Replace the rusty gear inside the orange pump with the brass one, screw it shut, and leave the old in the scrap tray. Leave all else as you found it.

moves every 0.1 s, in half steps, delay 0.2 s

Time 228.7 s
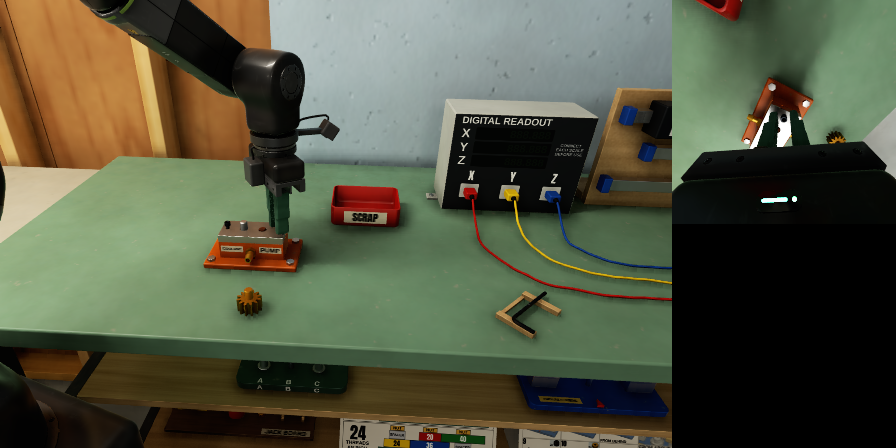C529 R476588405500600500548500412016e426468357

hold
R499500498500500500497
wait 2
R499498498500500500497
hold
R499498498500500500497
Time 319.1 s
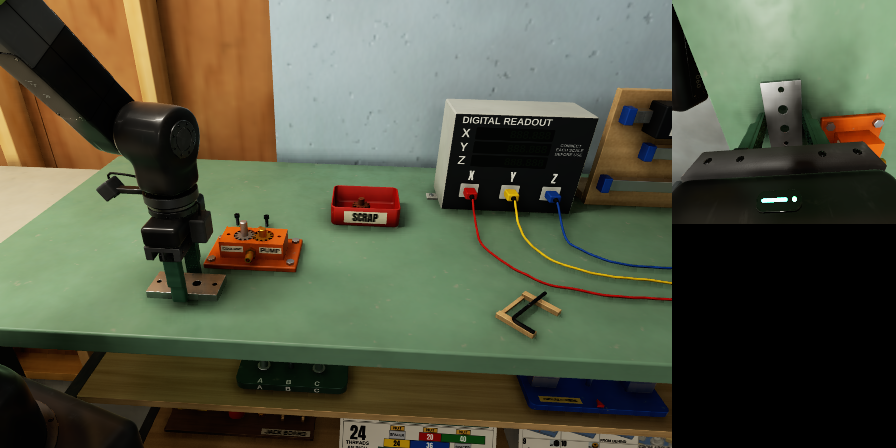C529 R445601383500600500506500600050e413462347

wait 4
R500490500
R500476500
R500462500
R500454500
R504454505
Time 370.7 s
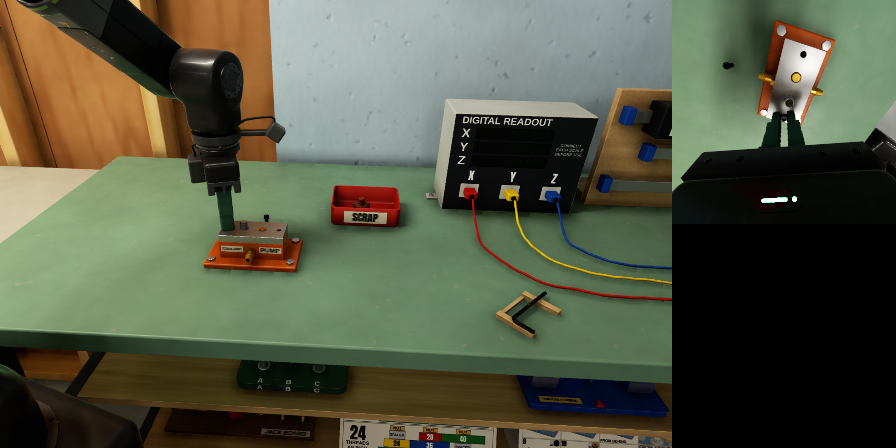C529 R455588406499600501522501402008e416464353

R499498498500578500500
R499498498500578500500
R499498498500578500500
R499498498500578500500
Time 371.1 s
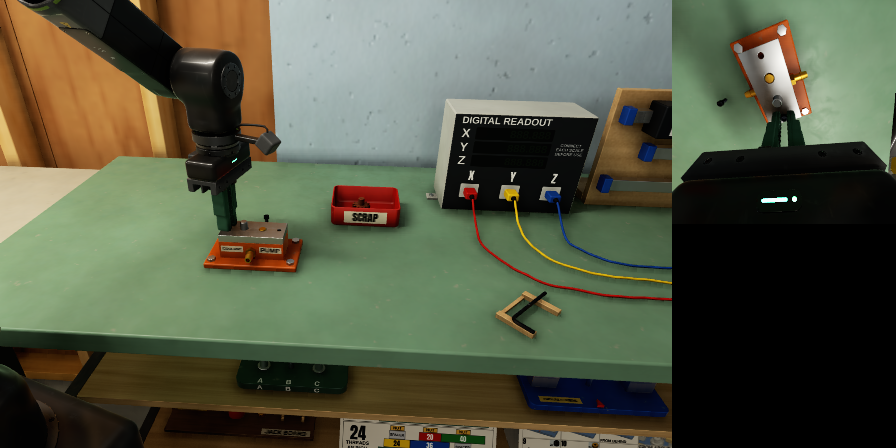C529 R455588406500600500463500407008e416464353

R499498498500578500500
R499498498500580500500
R499498498500580500500
R499498498500570500500
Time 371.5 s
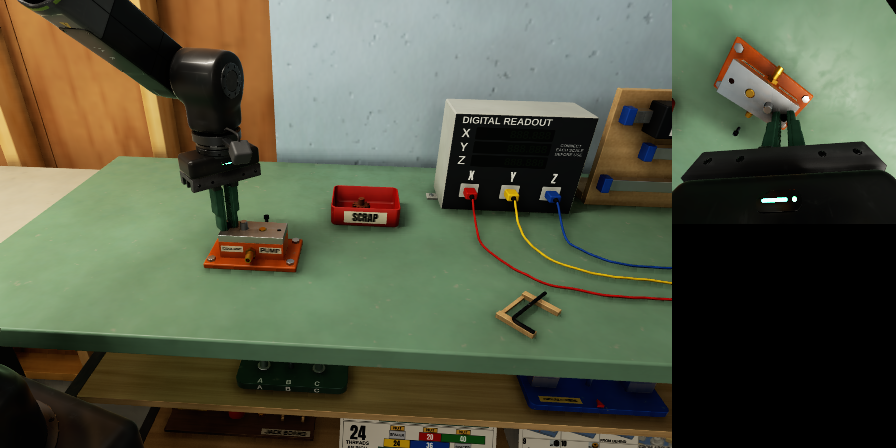C529 R455588407500600501417500444008e416464353

R499498498500542500500
hold
hold
R499498498500500500507
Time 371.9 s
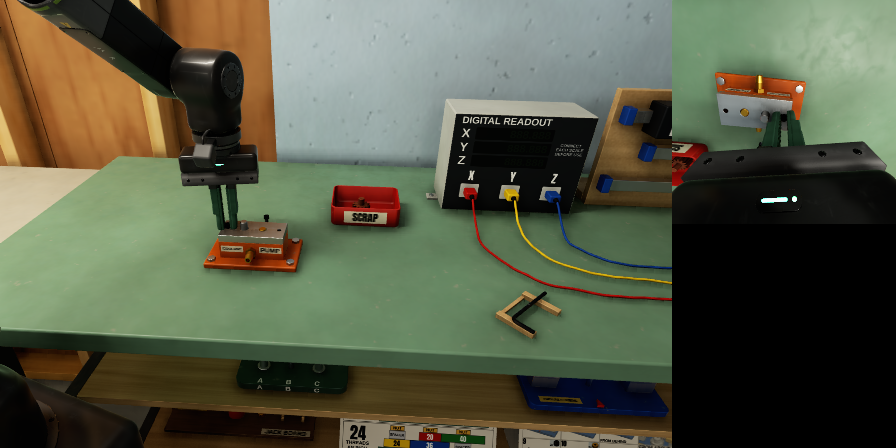C529 R455588407500600501401500489008e416464353

hold
hold
hold
hold
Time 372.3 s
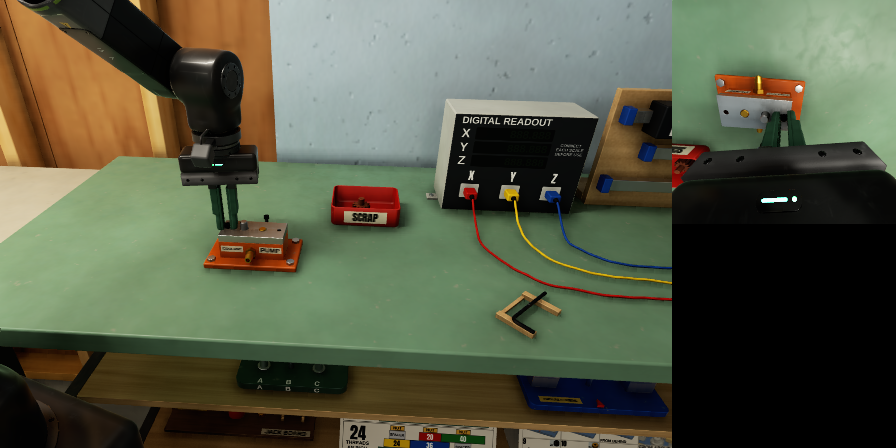C529 R455588407500600501401500490015e416464353

R499500498500488500500
R500500500500446500500
R500500500500404500500
R500500497500384500500
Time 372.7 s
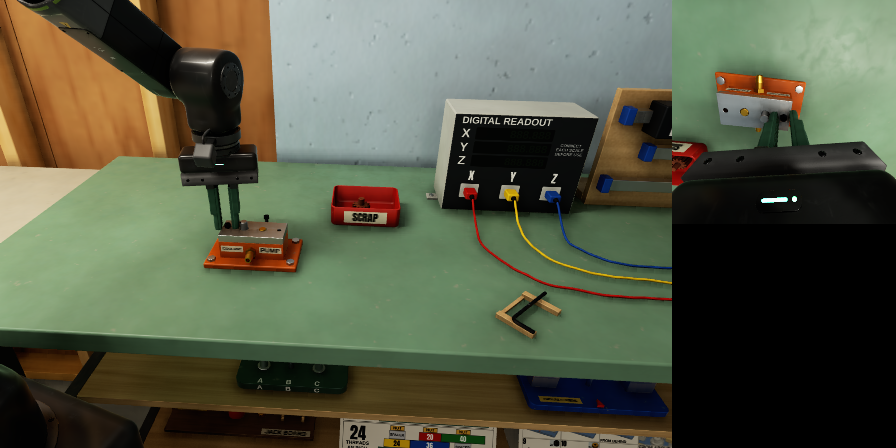C529 R455588407500600500402500481015e416464353

R500498497501382502500
R499498498501382502500
R499500498502382499500
R499500498502382499500
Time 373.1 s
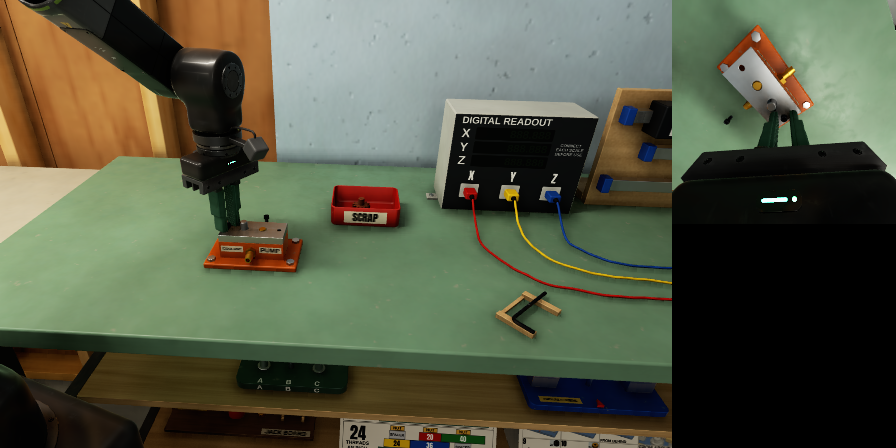C529 R455588406499600501450500413015e416464353

R499498498500382500500
R500498500500382500500
R498498501500382500500
R499500498500382500500
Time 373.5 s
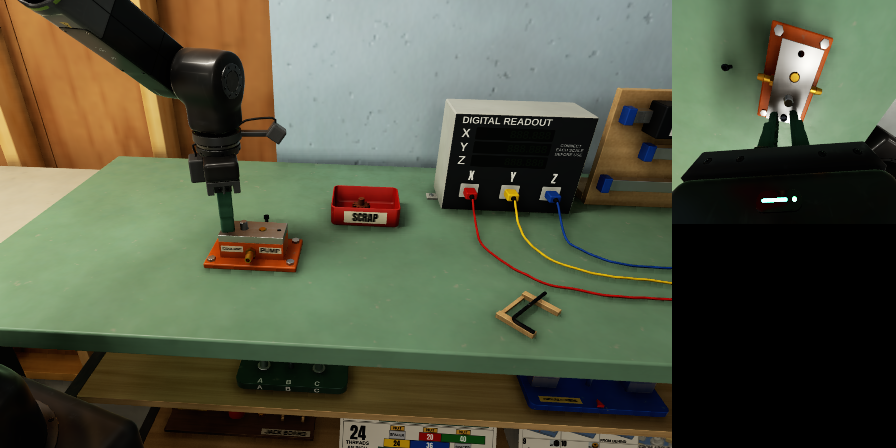C529 R455588406499600500537501407015e416464353

R499500498500382500500
R499500498500382500500
R499498498500392500500
R500498497500436500500
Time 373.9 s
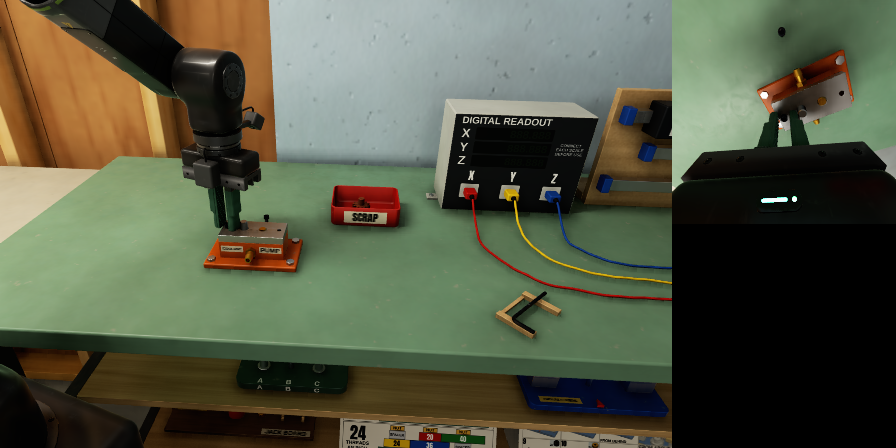C529 R455588406499600499596501471015e416464354

hold
R499500498500498500500
hold
hold
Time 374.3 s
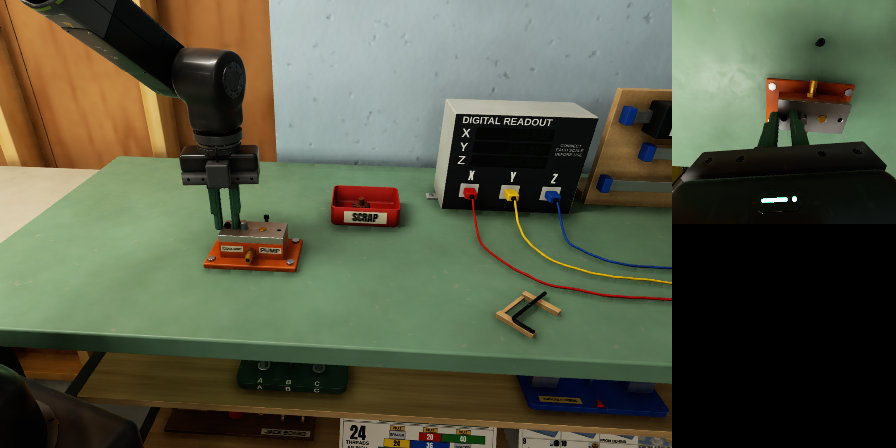C529 R455588406499600499599501510015e416464354

R500498500500500500497
hold
R499500498
hold
R499500498502500499497
hold
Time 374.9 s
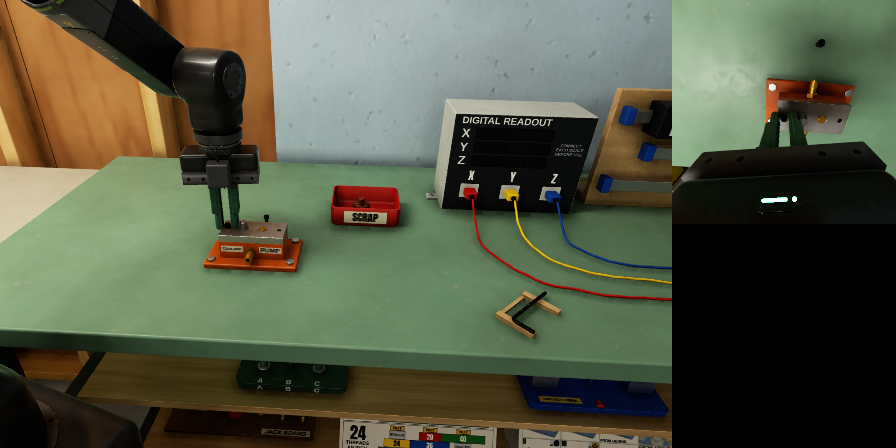C529 R455588406499600499599501510012e416464354

R499498498500500500497
hold
hold
hold
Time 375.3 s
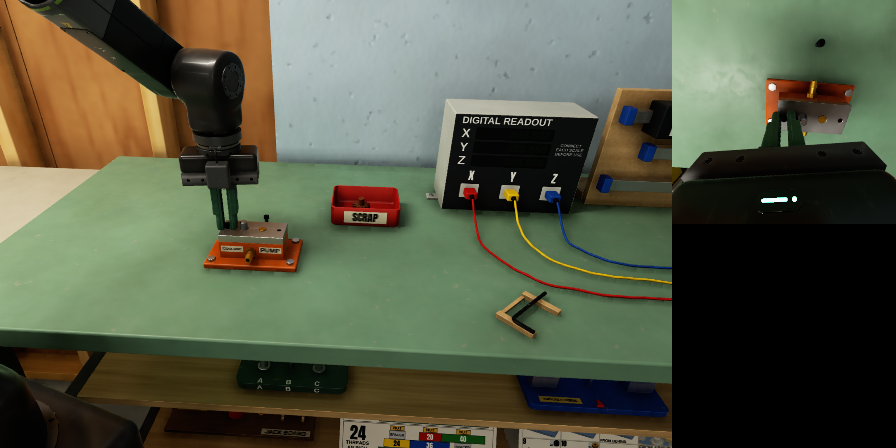C529 R456588406499600499599501510009e416464354

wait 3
R499498498500508500500
R499498498500536500500
R499498498500564500500
R499498498500576500500
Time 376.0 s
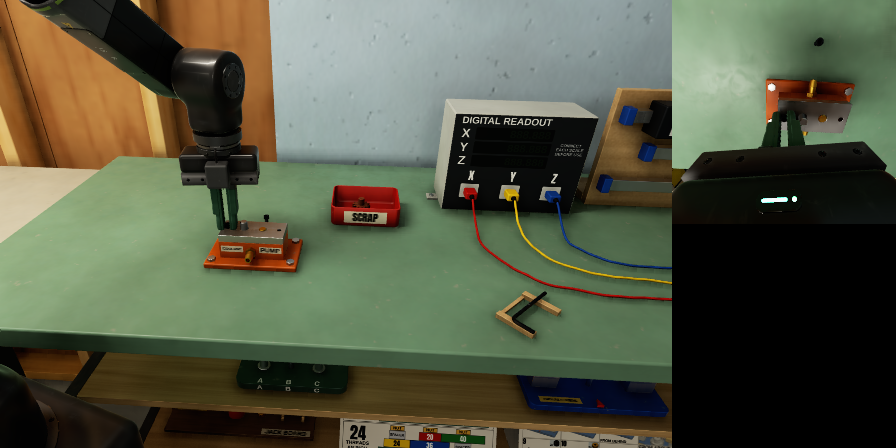C529 R455588406499600499600501504008e416464354

R499498498500576500500
R499498498500576500500
R499498498500578500500
R499498498500578500500
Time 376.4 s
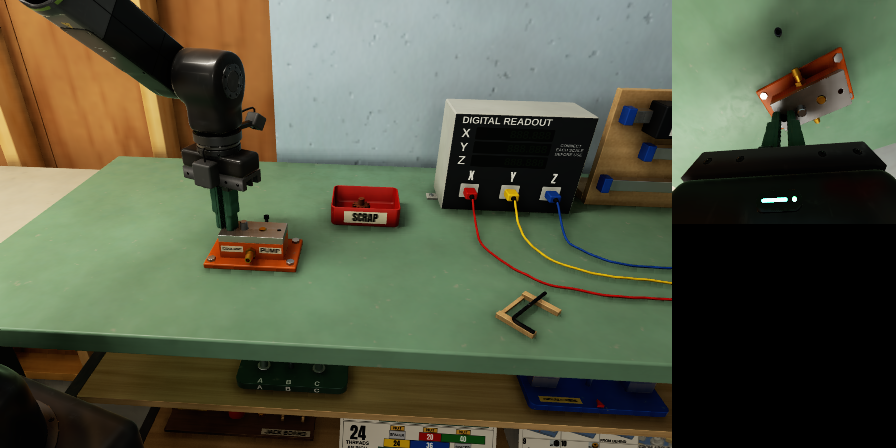C529 R455588406499600500587501450008e416464354

R499498498500576500500
R499498498500576500500
R499498498500578500500
R499498498500558500500
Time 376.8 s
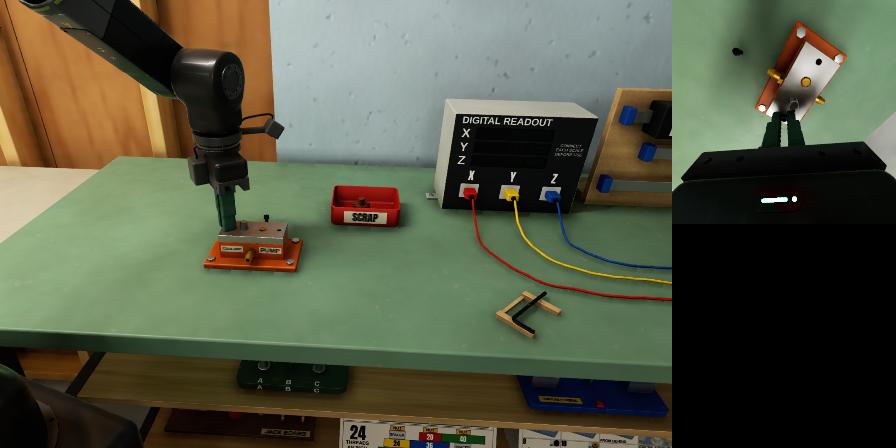C529 R455588406499600500545501411008e416464353

hold
R499498498500504500500
hold
R499498498500500500507
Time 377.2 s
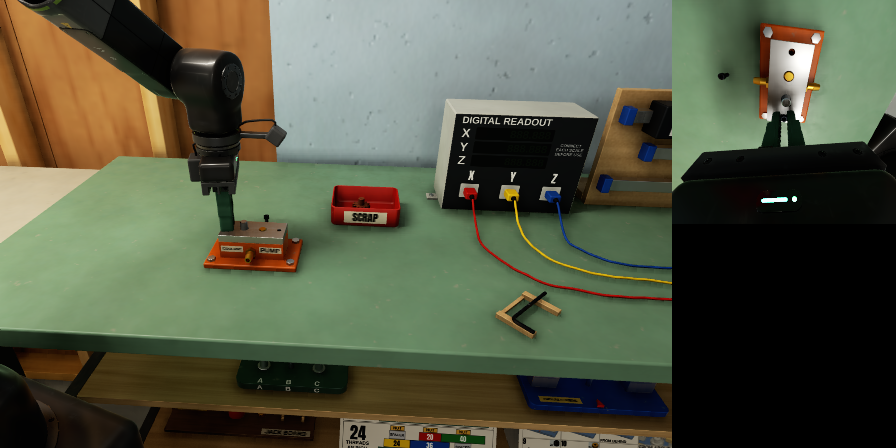C529 R455588406499600500513500401008e416464353

hold
hold
hold
hold
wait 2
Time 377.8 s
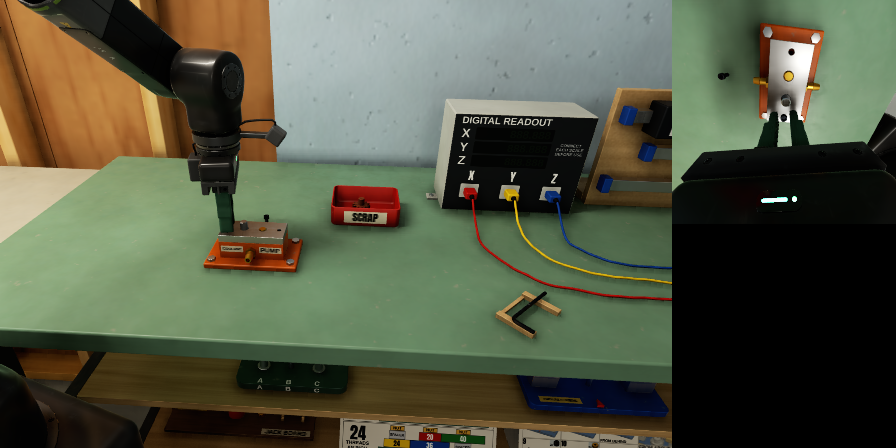C529 R455588406499600500513500401015e416464353

R499498498
R499496498501500502500
hold
R502498499
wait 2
R499498498500500500497
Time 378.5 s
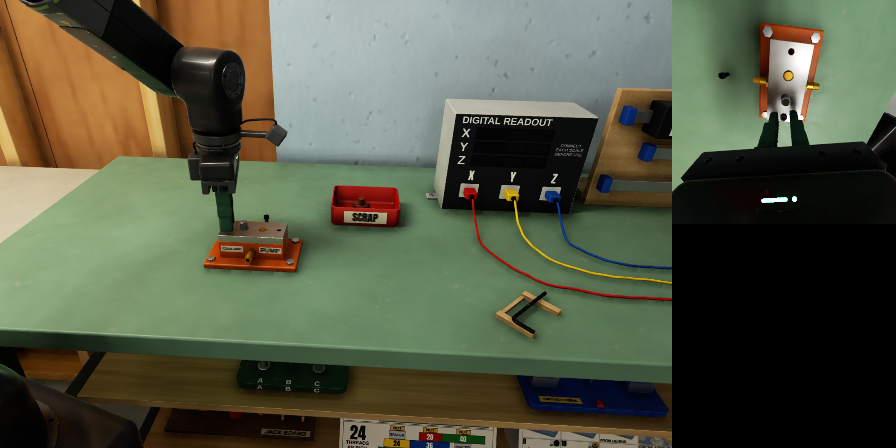C529 R455588406498600501513501401015e416464353

hold
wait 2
R499500498500500500497
hold
R499500498500500500497
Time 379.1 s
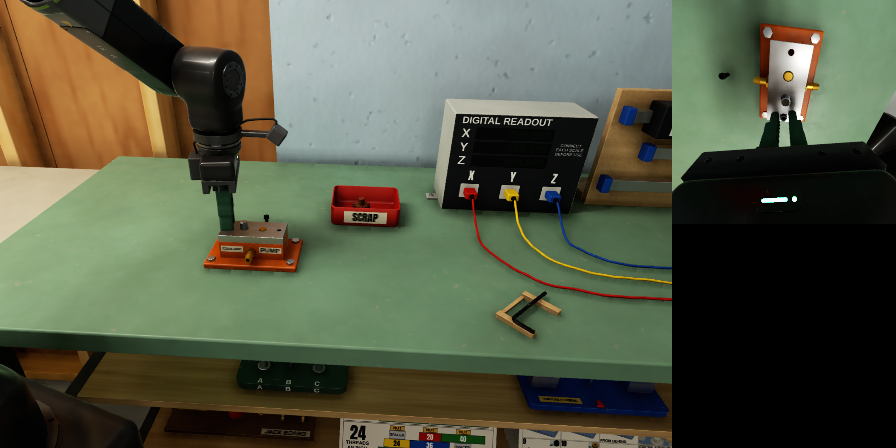C529 R455588406498600501513501401012e416464353

hold
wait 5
R499500498500508500500
R499500498498520501500
R499500498498528501500
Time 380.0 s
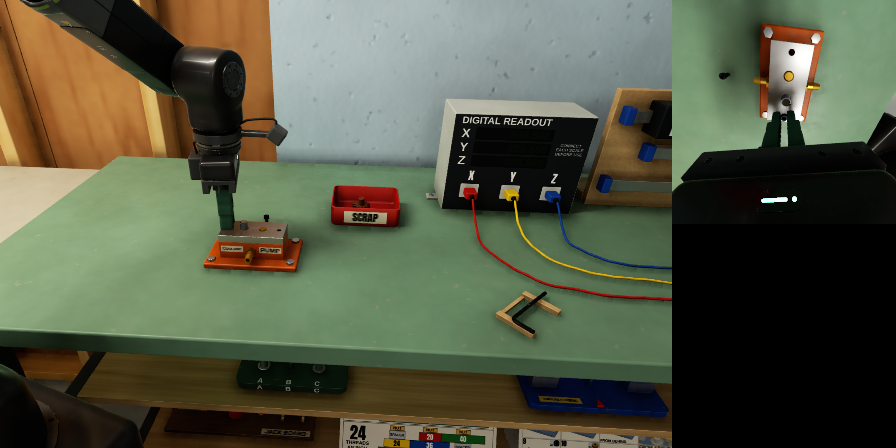C529 R455588406498600501513501401008e416464353

R499498498500530500500
R499498498500530500500
R499498498500530500500
R499498498500530500500
